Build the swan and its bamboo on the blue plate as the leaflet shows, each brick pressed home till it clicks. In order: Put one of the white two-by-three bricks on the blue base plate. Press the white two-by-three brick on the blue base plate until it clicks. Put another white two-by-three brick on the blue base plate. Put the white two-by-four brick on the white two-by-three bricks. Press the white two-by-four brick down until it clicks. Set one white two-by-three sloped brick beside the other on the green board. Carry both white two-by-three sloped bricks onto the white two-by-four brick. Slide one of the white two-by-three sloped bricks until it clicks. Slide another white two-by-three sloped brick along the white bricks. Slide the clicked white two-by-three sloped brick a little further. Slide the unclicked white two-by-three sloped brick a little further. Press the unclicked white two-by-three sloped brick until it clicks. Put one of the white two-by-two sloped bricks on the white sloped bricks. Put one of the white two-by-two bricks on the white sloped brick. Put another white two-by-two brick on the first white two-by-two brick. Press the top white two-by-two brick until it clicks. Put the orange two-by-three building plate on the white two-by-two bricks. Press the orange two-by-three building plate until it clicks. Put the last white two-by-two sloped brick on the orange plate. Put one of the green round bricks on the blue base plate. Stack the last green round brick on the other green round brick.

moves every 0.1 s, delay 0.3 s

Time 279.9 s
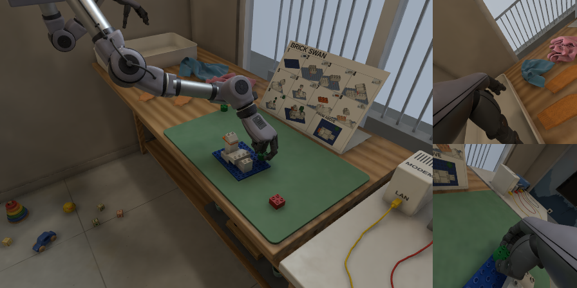C536 R536644431500600500574500433024t515527624i522567625m505566625r488542556l472539551e438576440 L401592624500600500418500443096t515512623i526395624m505394625r484394622l460398603e335592567

R498504499499500500500
R498505500
R499505501
R500504500500501499500
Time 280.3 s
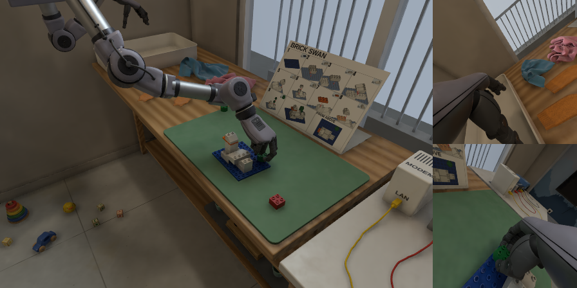C536 R535646431501600499574499433024t515527624i522567625m505566625r488542556l472539551e437576441 L401592624500600500418500443096t515512623i526395624m505394625r484394622l460398603e335592567

R501503499
R500502500500500500500
R500502500
hold
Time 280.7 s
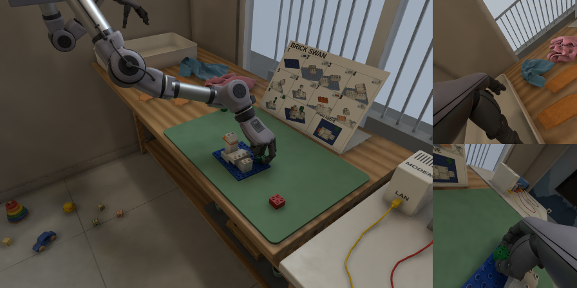C536 R535647431502600499573498432024t515527624i522567625m505566625r488542556l472539551e437576442 L401592624500600500418500443096t515512623i526395624m505394625r484394622l460398603e335592567

hold
Rt503525492i499487497m500487495r500501500l500501500
Rt505538483i498480494m500481491
R499503500t506541481i498479493m500479490
R499504500t506542480i498477492m500478490
R499505499
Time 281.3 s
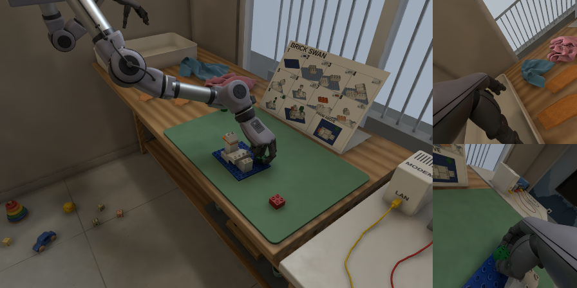C536 R536647431501600499574498432023t515527624i522566625m505566625r488543556l472540551e438576442 L401592624500600500418500443096t515512623i526395624m505394625r484394622l460398603e334592567

R498506499t506542479
R498507499
R497507499
R498507499
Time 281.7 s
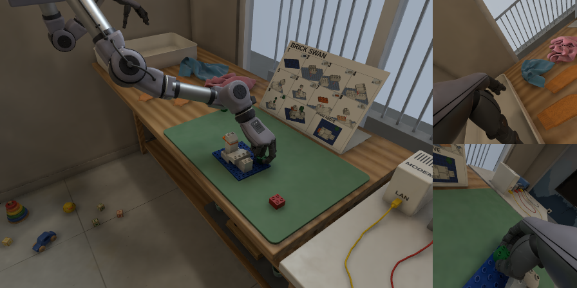C536 R536648431502600499574498432023t514527624i522565625m505565624r488543556l472540551e438576442 L402592624500600500418500443096t515512623i526395624m505394625r484394622l460398603e334592567

R498508499
R497509499
hold
hold
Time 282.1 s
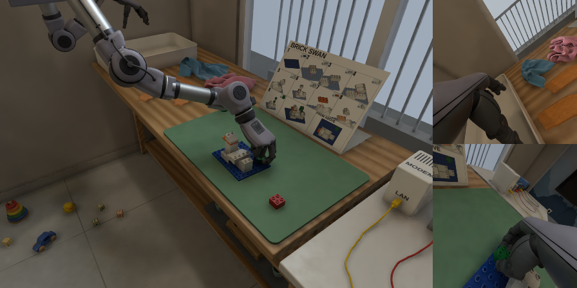C536 R536648431502600499574498432023t514527624i522565625m505564624r488543556l472540551e438577442 L402592624500600500418500443096t515512623i526395624m505394625r484394622l460398603e334592567

hold
R496509499
hold
R497507499
R497504500
R498502500
R498500500
hold
R499500500
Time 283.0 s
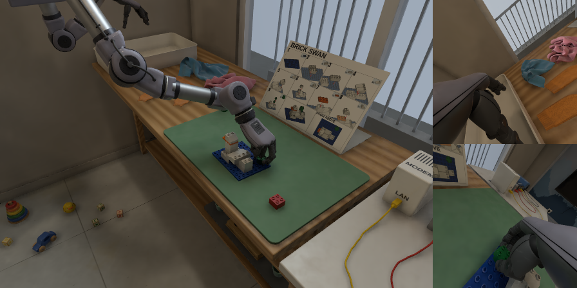C536 R536648431502600499574498432023t514527624i522565625m505564625r488543556l472540551e438577442 L402592624500600500418500443096t515512623i526395624m505394625r484394622l460398603e335592567

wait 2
Rt503524493i499489497m500489496
Rt500501500i500499500m500499500
Rt500499500i500501500m500501500
hold
Rt500500499i500501499m500501499
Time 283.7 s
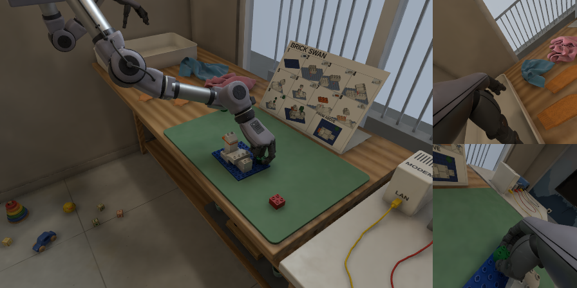C536 R535648431501600499574498432024t514526624i522566626m505565625r488543556l472540551e438577442 L401592624500600500418500443096t515512623i526395624m505394625r484394622l460398603e335592567

Ri500501500
Rt500496500i500504500m500504500
Rt500492500i501509500m500509500r500498505l500498504
Rm500510500r500497506l501497505
Rt501496500i500505500m500506500r500498508l501498506
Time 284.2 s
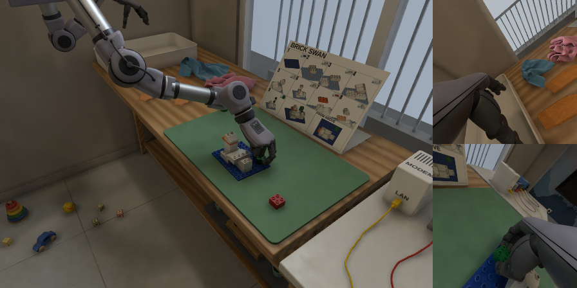C536 R535648431501600499574498432030t514524624i522569625m505568625r488543556l472540551e438577442 L401592624500600500418500443096t515512623i526395624m505394625r484394622l460398603e335592567

Ri500501500m500501500l500499505
Rr500500504
hold
hold
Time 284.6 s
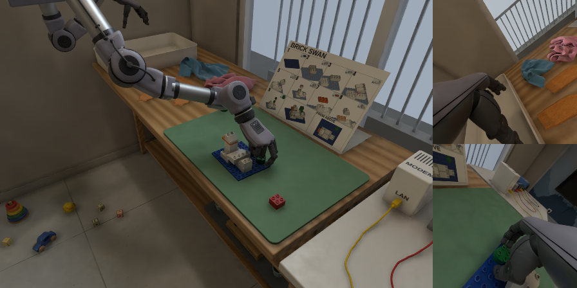C536 R535648431501600499574498432044t515517624i523577625m505577625r489540564l473538557e438577442 L401592624500600500418500443096t515512623i526395624m505394625r484394622l460398603e335592567

R500498500
R500494500
R500489499
R499484500
R499485500
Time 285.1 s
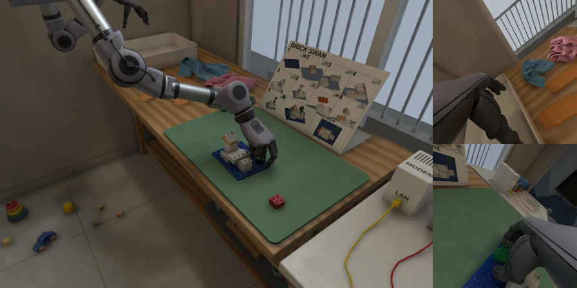C536 R535647431501600499574498432044t515517624i523576625m505576625r489540566l473537559e437576441 L401592624500600500418500443096t515512623i526395624m505394625r484394622l460398603e335592567

R500492500
hold
hold
hold
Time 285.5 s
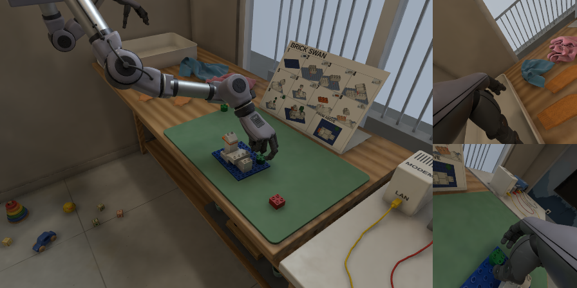C536 R535642431502600499574498432044t515517624i523576625m505576625r489540566l473537559e436576438 L401592624500600500418500443096t515512623i526395624m505394625r484394622l460398603e334592567

R500497508500498500500
R500493518500496500500
R499490529501494501500
R497489537501492501500
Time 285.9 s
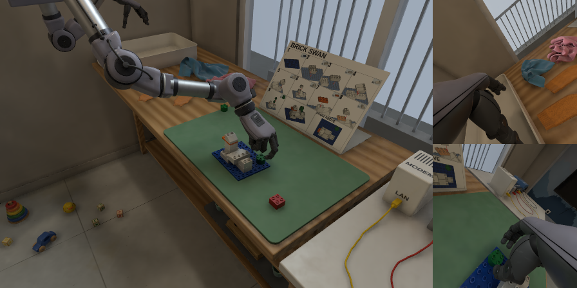C536 R535641432501600499574498433044t515517624i523576625m505576625r489540566l473537559e436576438 L401592624500600500418500443096t515512623i526395624m505394625r484394622l460398603e335592567

R494492544501489501500
R491497547500486501500
R488499549500484500500
R486500551501482500500
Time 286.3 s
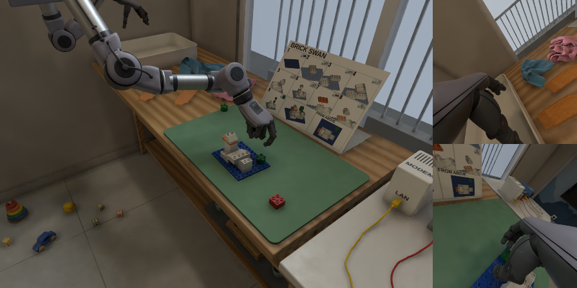C536 R534637447500600500582500443044t515517624i523576625m505576625r489540566l473537559e434579442 L402592624500600500418500443096t515512623i526395624m505394625r484394622l460398603e335592567

R484501550501482500500
R483501549500482500500
R481501549500482500500
R480501549501482500500
